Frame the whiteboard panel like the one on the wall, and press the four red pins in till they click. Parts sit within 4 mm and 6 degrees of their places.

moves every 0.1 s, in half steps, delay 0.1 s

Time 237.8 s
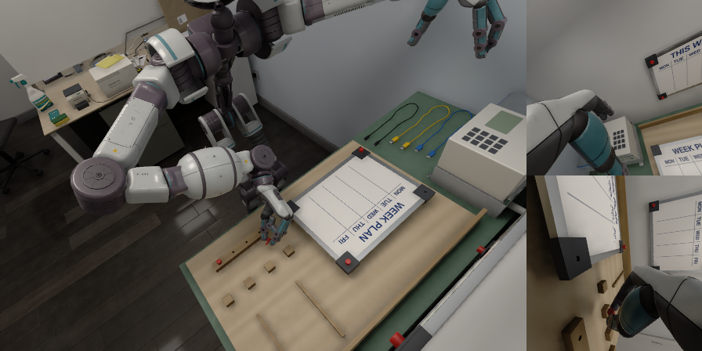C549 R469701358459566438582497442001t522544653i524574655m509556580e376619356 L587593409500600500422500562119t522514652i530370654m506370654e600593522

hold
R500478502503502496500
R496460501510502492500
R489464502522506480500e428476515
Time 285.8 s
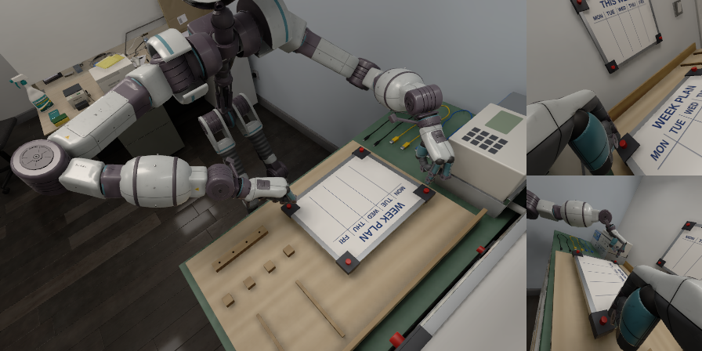C549 R484693386526596507597474496000t529555600i526559653m508555593e336611371 L596695393497596473475526593000t530445600i526441653m508446593e578687540

R559486428500522500500i500499500e552498473 L447484573500532502500
R566502419500524500500i500501501 L442502583502536502500
R567500417500524500500 L441502584502538502500i500499500
R564502419498524500500 L439502586502538502500i500500501
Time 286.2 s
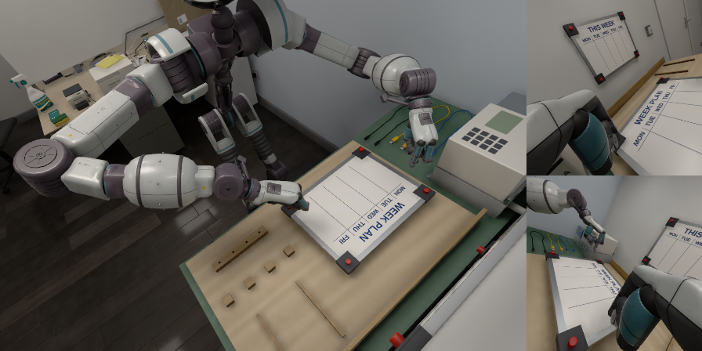C549 R493687374527596504595474485000t529555600i526559653m508555593e344609366 L587689405493596473491526596000t530445600i526441653m508446593e580681554

R564500419498524500500 L437502584500538502500
R565502417498526500500e562514475 L437500584500538502500
R567502417498526500500e568512476 L437502584502540502500
R567502417498526500500e567516478 L439502584502538502500
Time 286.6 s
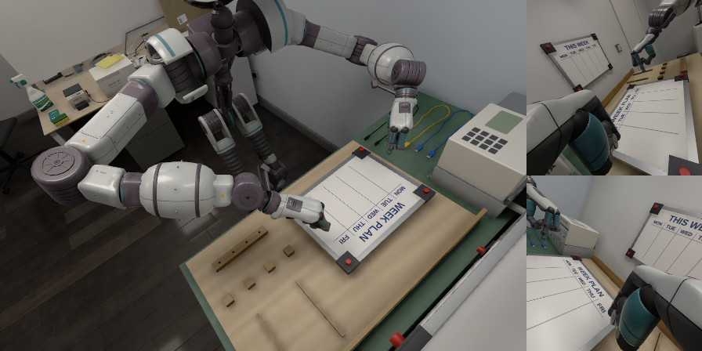C549 R509687355527596500591474466000t529555600i526560654m508555593e357612361 L573689425486596476519526595000t530445600i526440654m508446593e580675570

R564500421498524500500e565516482 L442502581502536502500
R551502436498520500500e554514486 L451502564502530502500
R535500456496514499500e538510491 L465500546502522502500
R519504475496508499500 L481502527502512502500
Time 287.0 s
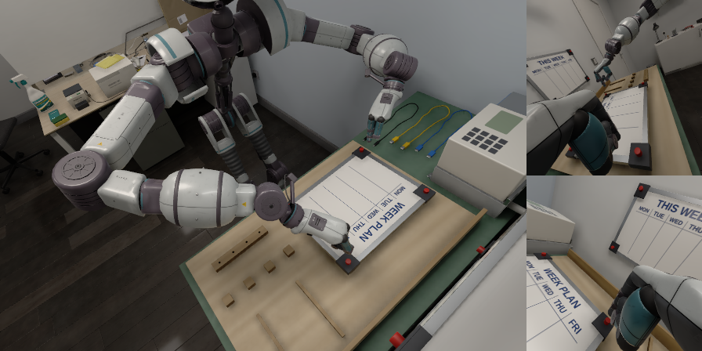C549 R521686341527596496584474453000t529555600i526560654m508555593e371614357 L562689439481596480539526588000t530445600i526440654m508446593e579669582

R509500487 L491498513502506502500
R501504496500502500500
hold
hold
